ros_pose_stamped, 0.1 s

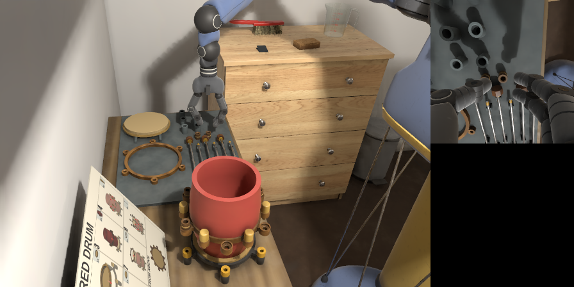R 579 -528 84, 1 9 -100, -98 22 1, 36, tips 0 -30 176, 15 28 178, -15 29 178. Base. Camera 810 571 782, -19 -79 -58, -98 21 3
pose: {position: {x: 0.5793, y: -0.5279, z: 0.0840}, orientation: {x: -0.625, y: 0.780, z: 0.030, w: 0.031}}
gripper: {position: 0.0355}
thumb: {thumb_x: 0.0000, thumb_y: -0.0295, thumb_z: 0.1764}
index: {index_x: 0.0152, index_y: 0.0284, index_z: 0.1780}
middle: {middle_x: -0.0152, middle_y: 0.0287, middle_z: 0.1783}
base: {forward: 0.0000, left: 0.0000, turn_left: 0.000}

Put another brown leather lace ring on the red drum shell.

pose: {position: {x: 0.5793, y: -0.5315, z: 0.0675}, orientation: {x: -0.625, y: 0.780, z: 0.026, w: 0.032}}
gripper: {position: 0.0357}
index: {index_x: 0.0152, index_y: 0.0285, index_z: 0.1779}
middle: {middle_x: -0.0152, middle_y: 0.0296, middle_z: 0.1783}
